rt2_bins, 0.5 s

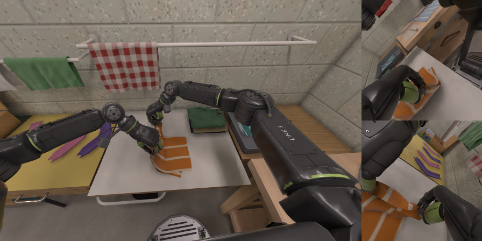R 557 51 122, -1 -4 -100, 20 98 -4, 0, tips 17 44 122, 21 57 125, 4 54 124, -13 52 121, -28 54 110. L 392 76 123, 0 1 -100, 30 95 1, 0, tips 16 -43 122, 20 -58 125, 4 -58 125, -13 -53 122, -27 -56 109. Base. Head -8 45. Camera 105 -10 587, 70 -10 -71, -14 -99 0

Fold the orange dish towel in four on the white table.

0 129 130 124 129 129 126 255 128 128 128 128 128 128 128 128 128 128 128 128 128 128 128 129 131 125 128 128 128 255 128 128 128 128 128 128 128 128 128 128 128 128 128 128 128 128 128 128 128 128
